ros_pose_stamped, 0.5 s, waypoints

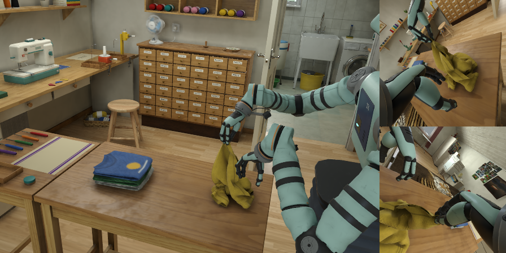R 483 -76 182, 11 15 -98, 61 77 19, 0, tips 11 31 106, 19 41 105, 5 43 106. L 375 67 137, -4 3 -100, -83 56 5, 50, tips 12 -8 104, 18 -71 106, 3 -71 105. Base. Camera 326 972 689, 25 -88 -40, -95 -30 5
right_pose: {position: {x: 0.4826, y: -0.0759, z: 0.1825}, orientation: {x: 0.325, y: 0.941, z: 0.088, w: 0.030}}
right_gripper: {position: 0.0000}
right_thumb: {thumb_x: 0.0111, thumb_y: 0.0312, thumb_z: 0.1056}
right_index: {index_x: 0.0186, index_y: 0.0407, index_z: 0.1051}
right_middle: {middle_x: 0.0051, middle_y: 0.0430, middle_z: 0.1057}
left_pose: {position: {x: 0.3751, y: 0.0673, z: 0.1372}, orientation: {x: 0.468, y: -0.884, z: -0.021, w: 0.010}}
left_gripper: {position: 0.0505}
left_thumb: {thumb_x: 0.0124, thumb_y: -0.0079, thumb_z: 0.1044}
left_index: {index_x: 0.0177, index_y: -0.0709, index_z: 0.1058}
left_middle: {middle_x: 0.0030, middle_y: -0.0711, middle_z: 0.1049}
base: {forward: 0.0000, left: 0.0000, turn_left: 0.000}

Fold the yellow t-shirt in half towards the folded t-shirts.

right_pose: {position: {x: 0.4869, y: -0.0749, z: 0.1879}, orientation: {x: 0.373, y: 0.923, z: 0.083, w: 0.036}}
right_thumb: {thumb_x: 0.0153, thumb_y: 0.0579, thumb_z: 0.0938}
right_index: {index_x: 0.0148, index_y: 0.0244, index_z: 0.0963}
right_middle: {middle_x: 0.0043, middle_y: 0.0351, middle_z: 0.1017}
left_pose: {position: {x: 0.3751, y: 0.0671, z: 0.1374}, orientation: {x: 0.468, y: -0.884, z: -0.021, w: 0.010}}
left_gripper: {position: 0.0509}
left_thumb: {thumb_x: 0.0126, thumb_y: -0.0079, thumb_z: 0.1044}
left_index: {index_x: 0.0176, index_y: -0.0708, index_z: 0.1058}
left_middle: {middle_x: 0.0032, middle_y: -0.0711, middle_z: 0.1046}
base: {forward: 0.0001, left: 0.0000, turn_left: 0.000}
